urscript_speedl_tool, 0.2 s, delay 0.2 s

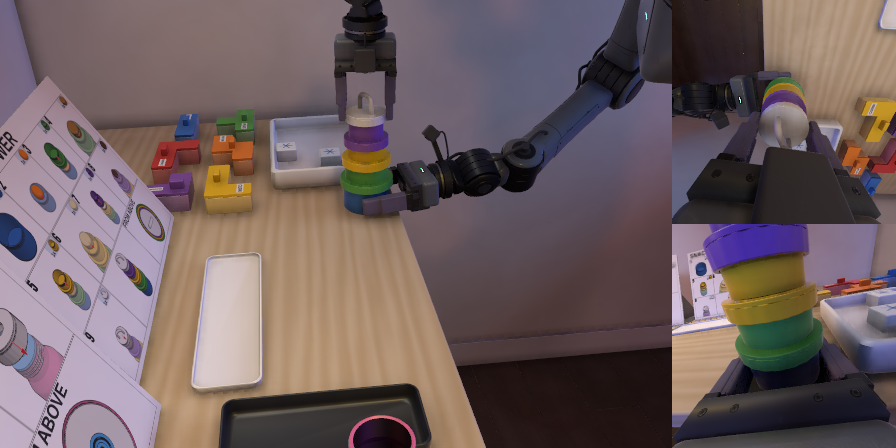R 34 537 1024, -98 9 -18, -18 0 98, 81. L 37 383 1026, 0 100 0, -100 0 4, 66. Base. Camera 557, -2 50 86, 100 3 0

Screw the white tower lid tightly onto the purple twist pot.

speedl(in_tool([0.000, 0.000, 0.000, 0.00, 0.00, 0.00]), a=5) # right
rq_move(58) # right
speedl(in_tool([-0.001, -0.001, 0.001, 0.00, 0.00, 1.14]), a=5) # left
rq_move(86) # left
set_base([0.000, 0.000, 0.00])
